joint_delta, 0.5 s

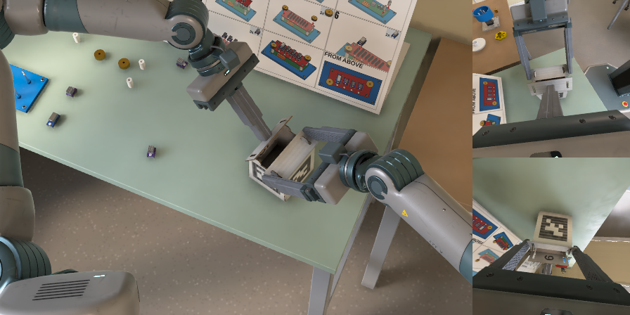R joints 91 34 -93 111 -76 39 -20, 559 70 94, 1 77 -64, -100 1 0, 113. L joints 109 51 -107 111 124 -54 138, 560 134 117, -1 -60 -80, -100 1 0, 0. Torso joints 559. Base. Camera 53 -283 1284, 33 32 -89, 62 -79 -5

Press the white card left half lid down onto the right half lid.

R500500500500500500499497 L543449473501455461571500 B500500500
